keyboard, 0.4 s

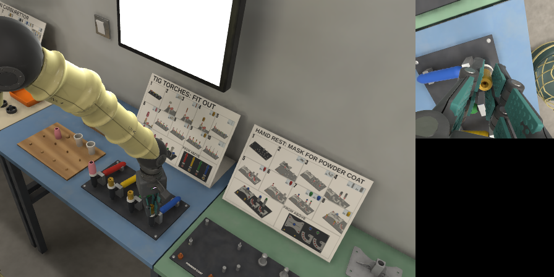R -88 911 727, 0 100 1, -93 0 -37, 14. Base. Camera 1026, 6 64 76, 100 -10 0

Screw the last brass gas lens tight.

> f1 z10
